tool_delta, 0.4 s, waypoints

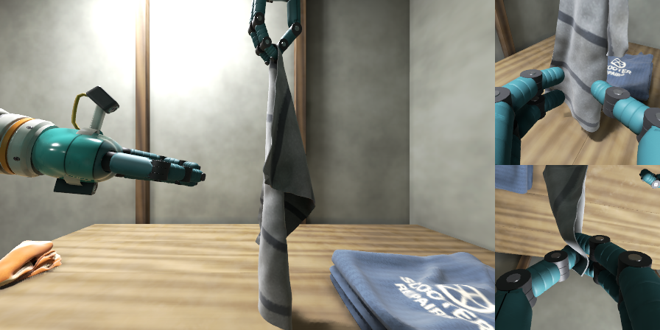R 46 -203 299, -4 97 24, -98 1 -21, 0, tips 0 -5 146, 12 1 147, -12 4 147. L -85 14 243, 86 20 46, 47 0 -88, 23, tips 0 21 145, 12 -20 147, -12 -19 147. Base. Head 0 0. Camera 1114, 0 0 100, 100 0 0

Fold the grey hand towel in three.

R500500500t500514493i500489494m500488495 L501500499500500500501t500500500i500501500m500500500 B500500500 E499500
